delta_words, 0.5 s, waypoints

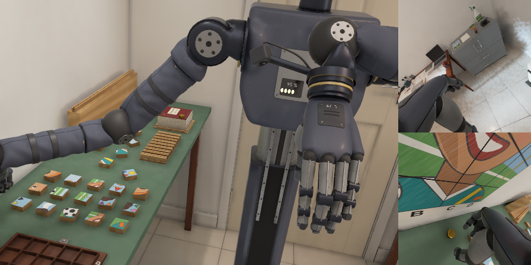R -499 636 818, 0 100 0, -46 0 89, 27, tips 15 18 124, 15 76 125, 6 43 74, -10 40 66, -22 39 60. L 171 288 434, 0 100 0, 15 0 99, 96, tips 15 12 123, 21 -106 124, 4 -106 125, -13 -107 122, -28 -104 102. Base. Camera 1470, 3 42 91, 100 -8 0

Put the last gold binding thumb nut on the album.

R left 14 down 14 away 2 tipaway 0 close 1t500501500i500500500m500501500r500500500l500501500 L right 1 B500500500
